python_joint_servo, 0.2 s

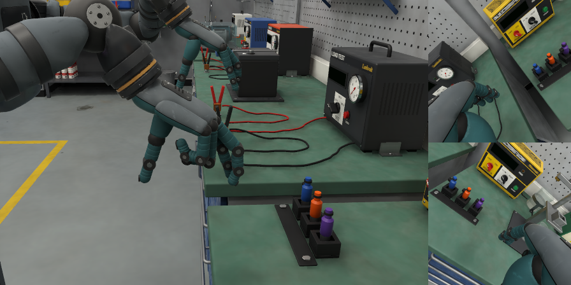R joints 30 73 -15 120 -116 80 -147, 433 -305 199, 0 0 -100, 100 0 0, 96, tips 15 -12 123, 24 104 125, 6 106 125, -10 40 68, -21 39 60. L joints 82 21 -65 106 51 -105 70, 474 18 249, 0 0 -100, -100 0 0, 96, tips 15 12 123, 21 -106 124, 4 -106 125, -13 -107 122, -28 -104 102. Torso joints 780. Camera 434 -775 426, 6 93 -36, 100 -6 1
right.servo_j([0.520, 1.270, -0.263, 2.094, -2.032, 1.397, -2.558])
right.gripper.move(0.096)
right.move_thumb(0.015, -0.012, 0.123)
right.move_index(0.024, 0.104, 0.125)
right.move_middle(0.006, 0.106, 0.125)
right.move_ring(-0.010, 0.040, 0.068)
right.move_little(-0.021, 0.039, 0.060)
left.servo_j([1.433, 0.364, -1.126, 1.849, 0.882, -1.830, 1.223])
left.gripper.move(0.096)
left.move_thumb(0.015, 0.012, 0.123)
left.move_index(0.021, -0.106, 0.124)
left.move_middle(0.004, -0.106, 0.125)
left.move_ring(-0.013, -0.107, 0.122)
left.move_little(-0.028, -0.104, 0.102)
torso.move(0.780)

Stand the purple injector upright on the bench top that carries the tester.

right.servo_j([0.602, 1.177, -0.330, 2.042, -2.098, 1.434, -2.578])
right.gripper.move(0.080)
right.move_thumb(0.015, -0.001, 0.124)
right.move_index(0.024, 0.091, 0.125)
right.move_middle(0.006, 0.094, 0.125)
right.move_ring(-0.010, 0.040, 0.066)
right.move_little(-0.021, 0.039, 0.059)
left.servo_j([1.459, 0.435, -1.159, 1.889, 0.928, -1.792, 1.236])
